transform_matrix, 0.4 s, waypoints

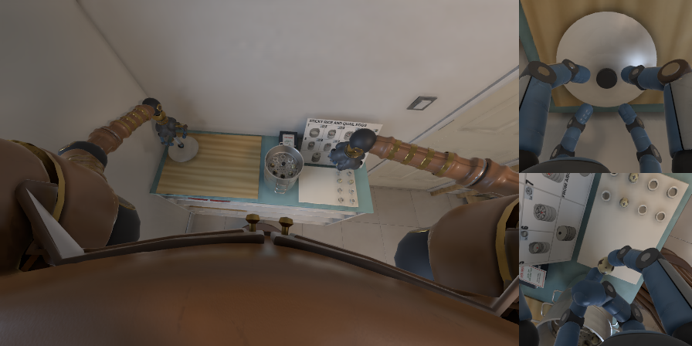R 513 -350 283, 20 -15 -97, -88 42 -24, 96, tips 0 -141 158, 18 0 179, 0 -26 113, -19 0 180. L 668 586 123, 0 0 -100, -70 -71 0, 64, tips 0 42 179, 41 0 179, 0 -41 179, -41 0 179. Base. Camera 96 6 1050, 39 4 -92, 10 -100 0
right matrix: -0.441 -0.876 0.195 0.513 -0.896 0.417 -0.150 -0.350 0.050 -0.241 -0.969 0.283; gripper: 0.096; thumb: 0.000 -0.141 0.158; index: 0.018 0.000 0.179; middle: 0.000 -0.026 0.113; ring: -0.019 0.000 0.180
left matrix: 0.709 -0.705 -0.002 0.668 -0.705 -0.709 -0.002 0.586 0.000 0.003 -1.000 0.123; gripper: 0.064; thumb: 0.000 0.042 0.179; index: 0.041 0.000 0.179; middle: 0.000 -0.041 0.179; ring: -0.041 0.000 0.179
base: 0.000 0.000 0.000

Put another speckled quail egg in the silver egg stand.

right matrix: -0.510 -0.841 0.180 0.536 -0.859 0.485 -0.166 -0.248 0.052 -0.240 -0.969 0.283; gripper: 0.095; index: 0.008 0.000 0.174; ring: -0.007 -0.001 0.174
left matrix: 0.710 -0.705 -0.001 0.668 -0.705 -0.710 -0.003 0.586 0.001 0.003 -1.000 0.123; index: 0.042 0.000 0.179; ring: -0.042 0.000 0.179
